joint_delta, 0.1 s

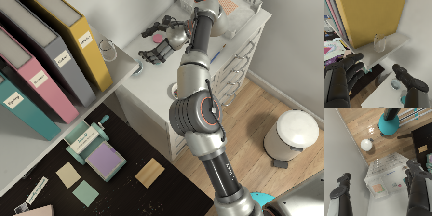R joints -12 147 40 81 -35 108 118, 407 -263 623, 0 0 -100, 0 100 0, 126, tips 0 -75 145, 23 74 147, 0 74 147, -23 74 147. L joints 123 4 -123 54 -111 102 8, 732 237 467, 39 83 -41, 90 -43 0, 68, tips 0 44 145, 23 -42 147, 0 -42 147, -23 -41 146. Torso joints 760. Base. Camera 159 429 1293, 38 -14 -91, -47 -88 -6

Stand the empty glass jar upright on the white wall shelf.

done
